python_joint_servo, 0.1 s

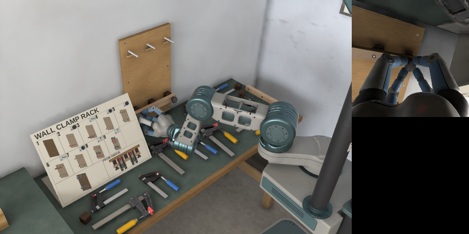R joints -49 14 79 94 63 -67 3, 729 322 120, 97 25 -8, -17 84 51, 24, tips 0 -21 157, 22 0 157, 0 22 156, -21 0 158. Torso joints 555. Base. Camera -412 940 1119, 65 -45 -61, -57 -82 0
arm.servo_j([-0.848, 0.239, 1.380, 1.647, 1.093, -1.165, 0.052])
arm.gripper.move(0.024)
arm.move_thumb(0.000, -0.021, 0.157)
arm.move_index(0.022, 0.000, 0.157)
arm.move_middle(0.000, 0.022, 0.156)
arm.move_ring(-0.021, 0.000, 0.158)
torso.move(0.555)
base.move(0.000, 0.000, 0.000)

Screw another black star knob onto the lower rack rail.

arm.servo_j([-0.837, 0.214, 1.383, 1.647, 1.117, -1.152, -0.011])
arm.gripper.move(0.008)
arm.move_thumb(0.000, -0.010, 0.152)
arm.move_index(0.001, -0.004, 0.146)
arm.move_middle(0.001, 0.008, 0.150)
arm.move_ring(-0.002, -0.004, 0.148)
